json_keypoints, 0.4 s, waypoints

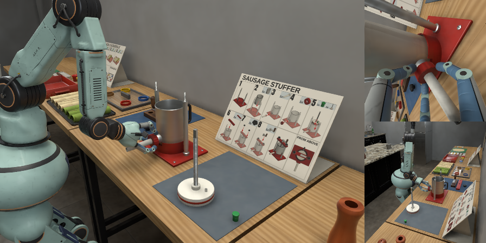R 331 -237 74, 86 9 -50, -51 20 -84, 49, tips 0 -29 147, 29 17 148, -30 17 148. Base. Camera -178 -1087 566, 56 73 -40, 78 -62 -3
{"arm": {"points": [228.1, -247.8, 134.0, 348.8, -244.0, 102.5, 313.8, -230.5, 44.9], "thumb": [0.0, -28.7, 146.6], "index": [29.3, 16.8, 147.9], "middle": [-30.3, 16.7, 147.7]}, "base": [0.0, 0.0, 0.000]}

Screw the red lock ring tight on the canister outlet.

{"arm": {"points": [228.7, -247.9, 134.1, 343.3, -241.8, 92.7, 320.5, -233.0, 55.0], "thumb": [0.0, -11.0, 138.2], "index": [2.4, 1.5, 133.5], "middle": [-3.0, 1.7, 134.1]}}
